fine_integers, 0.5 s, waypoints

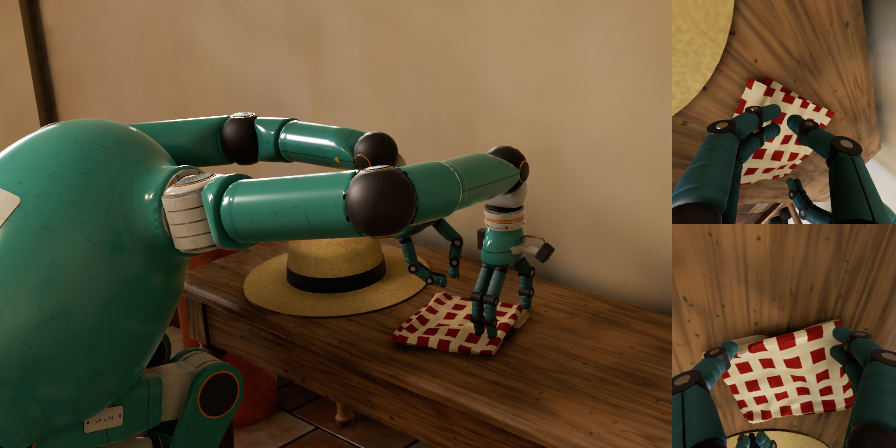R 490 -514 502, -2 0 -100, -99 -14 2, 101, tips 0 -60 145, 12 59 146, -12 59 146. L 526 -357 519, 24 -38 -89, 65 -62 44, 6, tips 0 12 146, 12 -11 147, -12 -11 147. Camera -741 -1545 1243, 62 71 -34, 73 -68 -8
49025,-51406,50216,23598,-20553,-188,10140,0,-5957,14500,1151,5912,14638,-1152,5873,14641,52565,-35688,51929,24744,10223,1077,603,0,1195,14553,1152,-1145,14672,-1151,-1091,14663

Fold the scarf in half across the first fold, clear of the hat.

48773,-50823,47734,23608,-20547,-187,10173,0,-5897,14575,1152,5942,14694,-1152,5850,14695,52585,-35678,51915,24747,10221,1074,619,0,1198,14518,1151,-1167,14740,-1151,-1130,14615
